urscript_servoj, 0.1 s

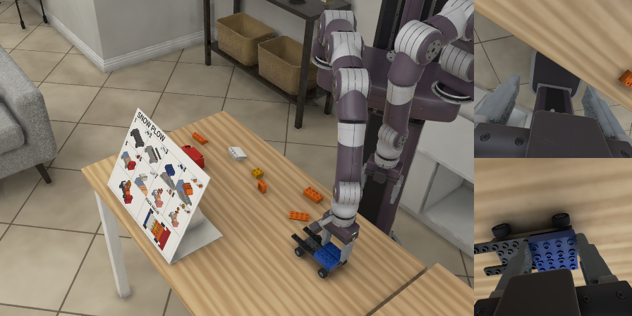R joints -27 86 -1 64 0 31 -130, 495 35 65, 0 0 -100, 39 92 0, 63. L joints -27 30 57 100 1 -7 26, 279 80 130, 0 0 -100, 0 -100 0, 88. Torso joints 832. Base. Camera 1451 225 1159, -68 -37 -63, -49 87 1
servoj([-0.4749, 1.5056, -0.0133, 1.1096, 0.0007, 0.5415, -2.2711]) # right
rq_move(85) # right
servoj([-0.4657, 0.5265, 0.9886, 1.7462, 0.0114, -0.1225, 0.4527]) # left
rq_move(15) # left
set_torso([0.832])
set_base([0.000, 0.000, 0.0000])

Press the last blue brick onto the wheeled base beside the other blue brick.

servoj([-0.4735, 1.5103, -0.0096, 1.1092, 0.0006, 0.5321, -2.2722]) # right
rq_move(118) # right
